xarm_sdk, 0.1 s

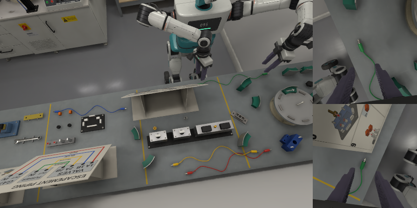R 433 -60 89, 16 9 -98, -95 -25 -18, 50. L 433 348 93, 0 -7 -100, 98 -18 2, 50. Base. Camera 920 -341 894, -38 -2 -93, 11 99 -6
right.set_servo_cartesian([433.3, -60.3, 88.8, -169.5, 2.5, -74.9])
right.set_gripper_position(331)
left.set_servo_cartesian([433.5, 347.9, 92.8, 179.1, 3.8, 79.5])
left.set_gripper_position(329)
base.move(0.0, 0.0, 0.0)

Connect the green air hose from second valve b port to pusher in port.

right.set_servo_cartesian([443.3, -50.1, 80.8, -169.4, 3.6, -82.3])
left.set_servo_cartesian([435.4, 370.6, 82.8, 179.6, 3.7, 87.5])
